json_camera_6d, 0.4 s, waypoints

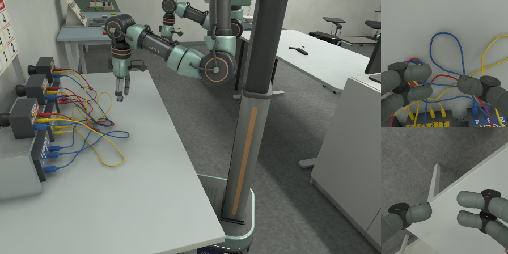R -126 -380 1371, -13 83 54, -33 47 -82, 24, tips 0 -21 129, 12 20 130, -12 20 131. L -237 -103 916, -13 83 55, 6 56 -83, 24, tips 0 21 130, 12 -20 131, -12 -20 131. Base. Camera 580, 5 -85 -53
{"right": {"position": [-0.126, -0.380, 1.371], "rotation": [0.934, 0.283, -0.218, -0.334, 0.473, -0.815], "gripper": 0.024, "thumb": [0.000, -0.021, 0.129], "index": [0.012, 0.020, 0.130], "middle": [-0.012, 0.020, 0.131]}, "left": {"position": [-0.237, -0.103, 0.916], "rotation": [0.990, 0.076, 0.120, 0.057, 0.560, -0.827], "gripper": 0.024, "thumb": [0.000, 0.021, 0.130], "index": [0.012, -0.020, 0.131], "middle": [-0.012, -0.020, 0.131]}, "base": [0.000, 0.000, 0.000]}

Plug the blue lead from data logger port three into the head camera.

{"done": true}
